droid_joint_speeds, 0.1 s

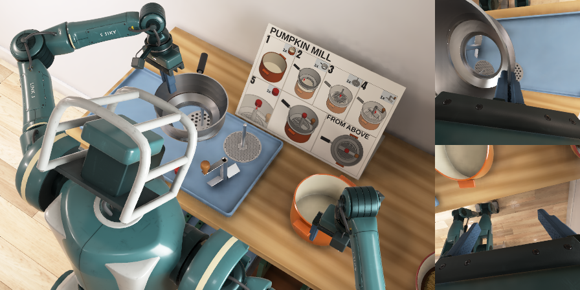R joints 103 92 -77 128 -74 110 -142, 288 -381 226, 0 0 -100, 0 -100 0, 110. L joints 106 52 -90 98 -65 91 34, 449 199 232, -7 -27 -96, 24 93 -28, 3. Torso joints 394. Base. Camera -339 -432 1393, 50 30 -82, 56 -83 3

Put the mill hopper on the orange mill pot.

[0.00, 0.00, 0.00, 0.00, 0.00, 0.00, 0.00, 0.00, 0.02, -0.35, 0.02, 0.19, -0.07, -0.31, 0.88, 1.00, 0.000, 0.000, 0.000, 0.00]
